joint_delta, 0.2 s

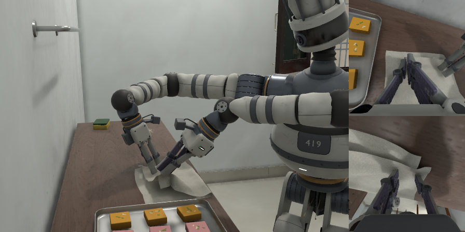R joints 126 87 65 94 -72 -100 36, 276 -445 824, -27 26 -93, -48 -87 -11, 38. L joints 110 -18 83 72 -109 -46 -116, 394 -307 876, 32 -62 -72, -67 -68 29, 2. Torso joints 415. Camera 1150 228 1238, -81 -54 -23, -55 83 -1

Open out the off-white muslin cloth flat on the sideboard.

R500500500500500500500490 L500500500500500500500503
